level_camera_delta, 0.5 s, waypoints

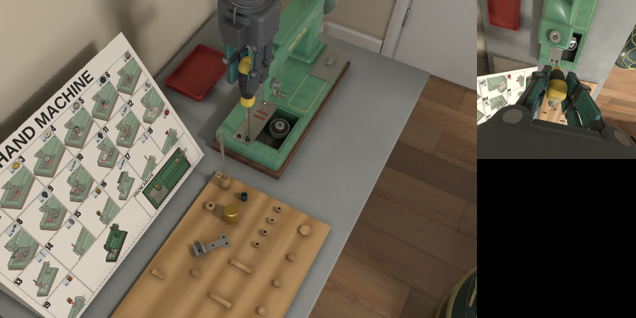R 11 601 595, 0 100 0, 83 0 -56, 28. Base. Camera 840, -1 82 57, 100 1 0

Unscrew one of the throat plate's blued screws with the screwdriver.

R500499500499424500472 B500500500
